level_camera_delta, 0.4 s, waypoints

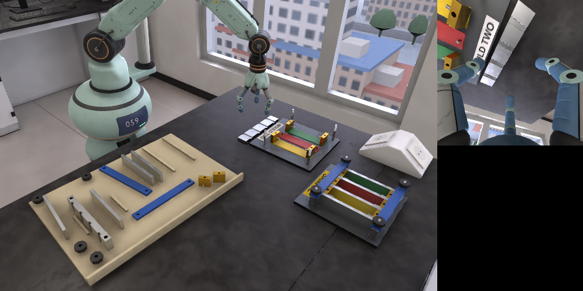R 141 630 1147, 0 100 0, -75 0 66, 94, tips 0 -55 147, 48 27 147, -48 27 147. Base. Camera 733, 0 58 82, 100 0 0

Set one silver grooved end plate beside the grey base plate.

R498577503500500500501t500500500i500500500m500500500
